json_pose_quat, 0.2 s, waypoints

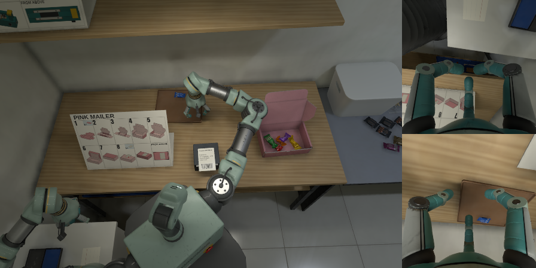R 458 -435 110, 9 -6 -99, 87 49 5, 67, tips 0 -41 147, 36 21 146, -36 21 146. L 340 252 161, 0 0 -100, -1 100 0, 21, tips 0 18 132, 16 -10 133, -16 -9 133. Base. Camera -172 3 1192, 41 -29 -86, -64 -77 -4
{"right": {"position": [0.458, -0.435, 0.110], "rotation": [0.054, 0.506, 0.861, -0.002], "gripper": 0.067, "thumb": [0.000, -0.041, 0.147], "index": [0.036, 0.021, 0.146], "middle": [-0.036, 0.021, 0.146]}, "left": {"position": [0.340, 0.252, 0.161], "rotation": [0.000, -0.003, 1.000, 0.001], "gripper": 0.021, "thumb": [0.000, 0.018, 0.132], "index": [0.016, -0.010, 0.133], "middle": [-0.016, -0.009, 0.133]}, "base": [0.000, 0.000, 0.000]}

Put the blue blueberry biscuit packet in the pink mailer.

{"right": {"position": [0.538, -0.427, 0.100], "rotation": [0.061, 0.545, 0.836, 0.002], "thumb": [0.000, -0.042, 0.147], "index": [0.036, 0.020, 0.146], "middle": [-0.036, 0.021, 0.147]}, "left": {"gripper": 0.020, "thumb": [0.000, 0.017, 0.132], "middle": [-0.016, -0.009, 0.132]}}
